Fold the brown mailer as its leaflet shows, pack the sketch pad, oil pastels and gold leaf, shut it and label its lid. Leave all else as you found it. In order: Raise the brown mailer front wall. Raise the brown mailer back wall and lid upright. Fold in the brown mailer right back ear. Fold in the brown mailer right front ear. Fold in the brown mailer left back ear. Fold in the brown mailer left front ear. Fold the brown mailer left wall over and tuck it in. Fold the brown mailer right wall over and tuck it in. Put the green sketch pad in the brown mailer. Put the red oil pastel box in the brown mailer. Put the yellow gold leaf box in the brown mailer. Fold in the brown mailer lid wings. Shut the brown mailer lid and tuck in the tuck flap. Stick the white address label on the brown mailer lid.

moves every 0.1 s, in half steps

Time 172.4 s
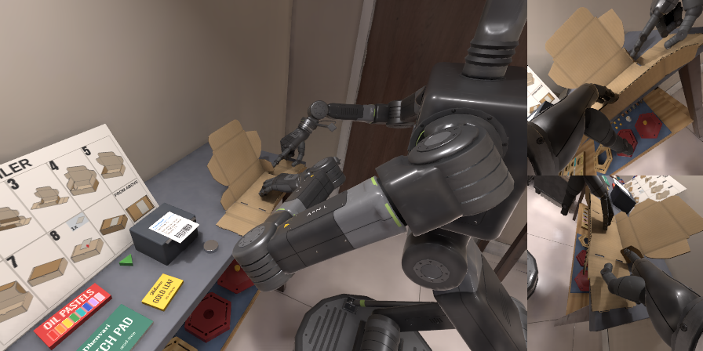C534 R532638481493600496419492443003t556574594i530645595m505540564r490537559l476537554e630592496 L520639426484598515579522443096t515512623i521394624m504394625r487393621l472395602e506601336

R530488530500484497500t501500499
R530486525502484499500t500500501i499499501
R530484518502484499500t498500502
R533484511502484499500
R535484507500486497500t498499502
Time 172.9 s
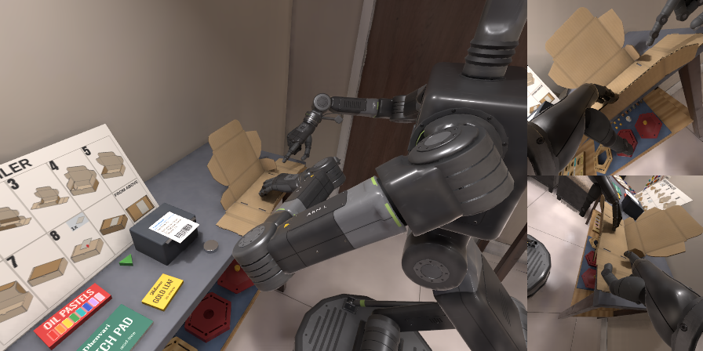C534 R540635487495600496427493432003t555574595i527644597m505540564r490537559l476537554e634588498 L520639426484598515579522443096t515512623i521394624m504394625r487393621l472395602e506601336

R535484504500486497500
R535482504500486497500
R534482503502484499500
R533484501502486499500t500500499
R534490495502486499500
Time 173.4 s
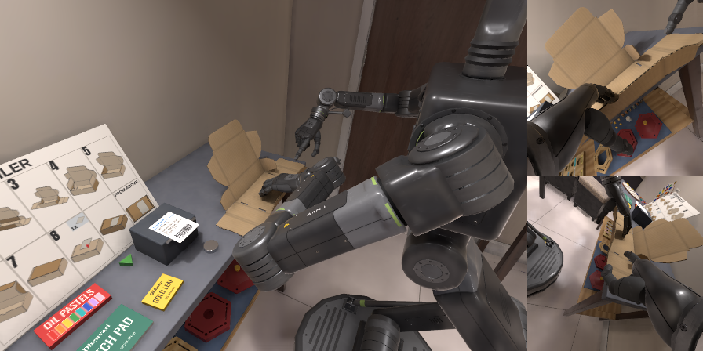C534 R548631488496600496435494424003t554573596i527644597m505540564r490537559l476537554e639583499 L520639426484598515579522443096t515512623i521394624m504394625r487393621l472395602e506601336

R533496488502486499500t501501499
R533500484500486500500
R529500482500488500500t501501499
R524508482499490498500t501500499
R518514480499490498500t501500499
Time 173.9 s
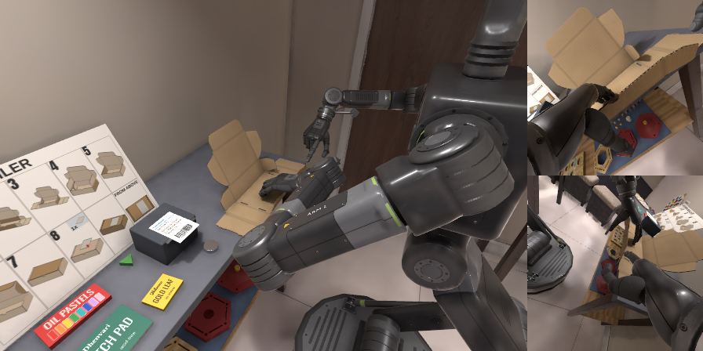C534 R556631485497600496443495418002t556574594i527644597m505540564r490537559l476537554e644580500 L520639426484598515579522443096t515512623i521394624m504393625r487393621l472395602e506601336

R511526477499490498500t501500499
R505530479500492500500t501500499
R500528483500494500500t500500501
R499520488500496500500t498500502
R500508493
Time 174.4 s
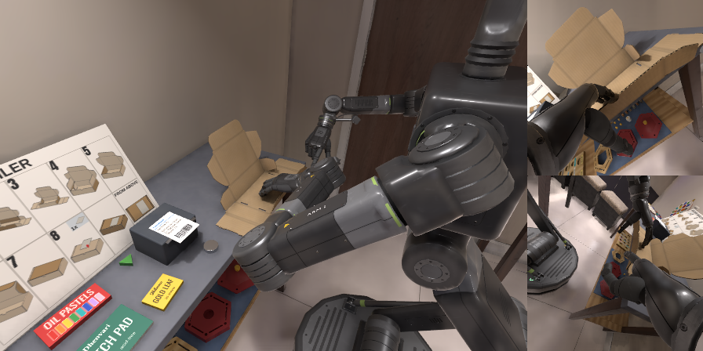C534 R557637481497600495449495414003t556574594i527644597m505540564r490537559l476537554e644583498 L520639426484598515579522443096t515512623i521394624m504393625r487393621l472395602e506601336

Rt498499501
Rt499499501
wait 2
Rt500500499 Lm500505500
Rt501500499
Rt501501499 Lm500505501
hold
Rt501501499
Rt501500499
Rt501500499
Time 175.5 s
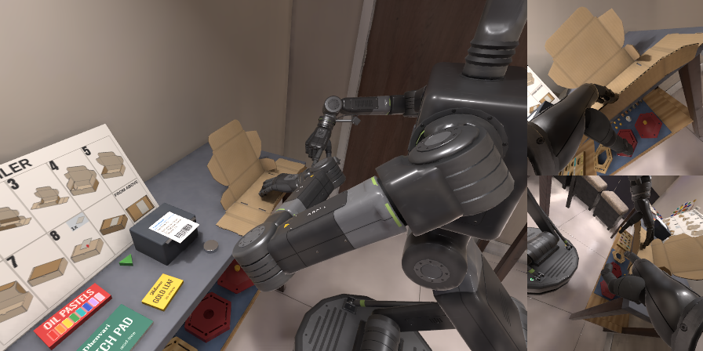C534 R557638481497600495449495414003t556574594i527644597m505540564r490537559l476537554e644583498 L520639426485598515579522443096t515512623i521394624m504393625r487393621l472395602e506601336

Rt501500499
Rt501500499
Rt501500499
Rt500500501 Lm499505502
Rt498500502
hold
Rt498499502
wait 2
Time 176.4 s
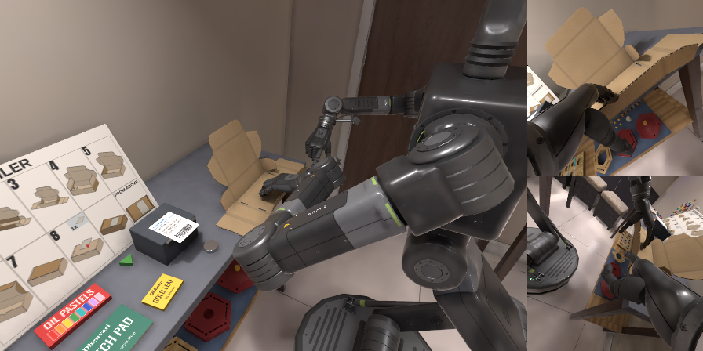C534 R557638481497600495449495414003t555574596i527644597m505540564r490537559l476537554e644583498 L520639426484598515579522443096t515512623i521394624m504393626r487393621l472395602e506601336

Lm500505501
Rt500500499
hold
Rt501501499
hold
Rt501501499
Rt501500499
Rt501500499
Rt501500499
Rt501500499
Rt500500501
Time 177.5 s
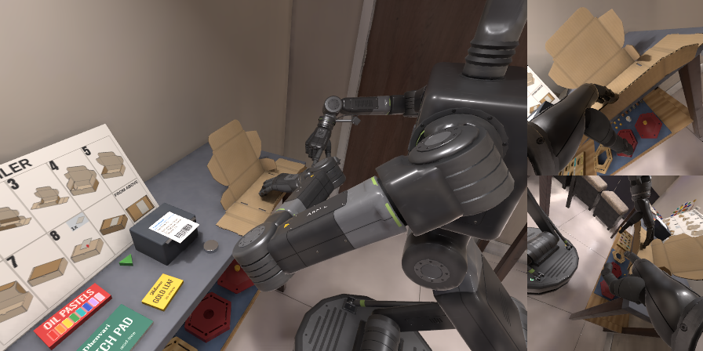C534 R557638481497600495449495414003t557574594i527644597m505540564r490537559l476537554e644583498 L520639426484598515579522443096t515512623i521394624m504394626r487393621l472395602e506601336

Rt498500502
Lm500505500
Rt498499501
Rt499499501
Lm500505501
hold
Rt500500499
Rt501500499
Rt501501499 Lm500505502
hold
Rt501501499
Rt501500499
Rt501500499
Rt501500499 Lm499505501
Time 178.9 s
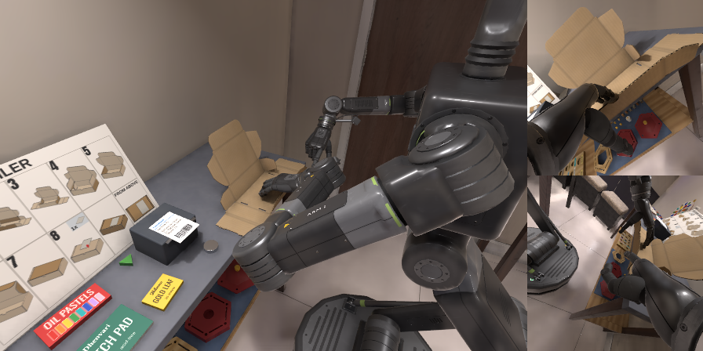C534 R557638481497600495449495414003t556574594i527644597m505540564r490537559l476537554e644583498 L520639426484598515579522443096t515512623i521394624m504394625r487393621l472395602e506601336

Rt501500499
Rt501500499
Rt500500501
Rt498500502
hold
Rt498499502
R496500501
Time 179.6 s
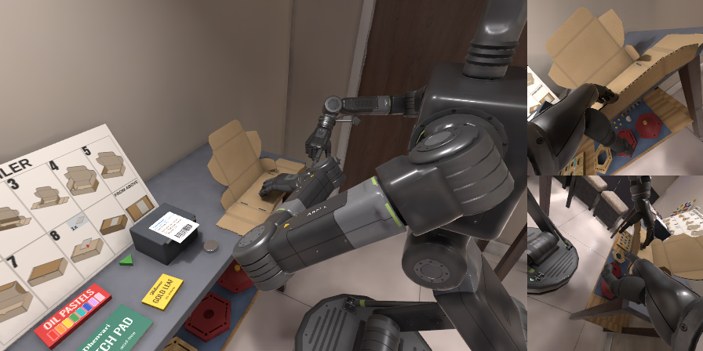C534 R557638481497600495449495414003t555574596i527644597m505540564r490537559l476537554e644583498 L520639426484598515579522443096t515512623i521394624m504394625r487393621l472395602e506601336

R491502504
R484504509500498500500 Lm500505501
R480504510t500500499
R478504511
R478502511500498500500t501501499
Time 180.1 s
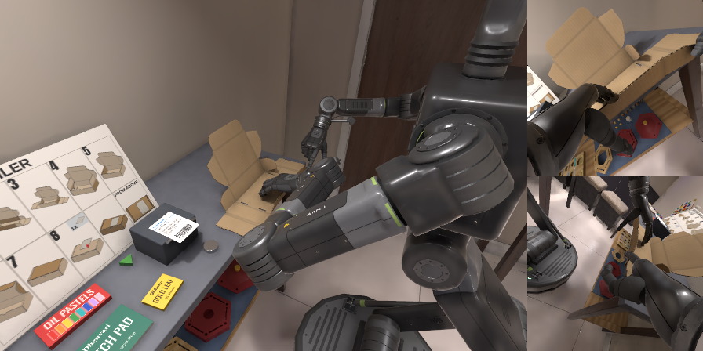C534 R554639483497600495450495414003t554573595i527644597m505540564r490537559l476537554e640585498 L520639426484598515579522443096t515512623i521394624m504394625r487393621l472395602e506601336

R478500511
R477496512t501501499
R477496512t501500499
R477496512t501500499
R476496508t501500499i499499500
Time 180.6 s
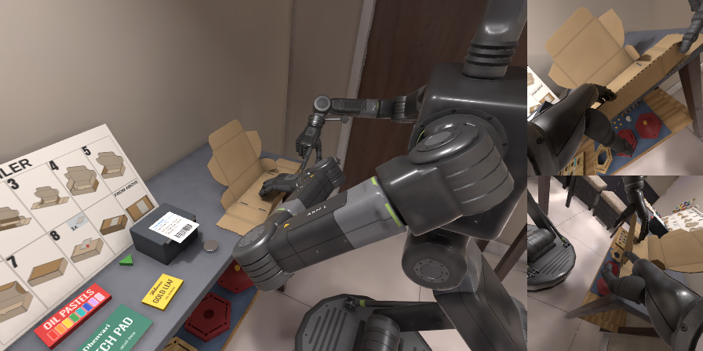C534 R549639486497600495450494413003t556574594i527644597m505540564r490537559l476537554e634588498 L520639426484598515579522443096t515512623i521394624m504394625r487393621l472395602e506601336

R476494505t501500499i498499501
R476494500t500500501
R476494500t498500502i497500500
R473494497i497502498
R472494496t498499501i498503496
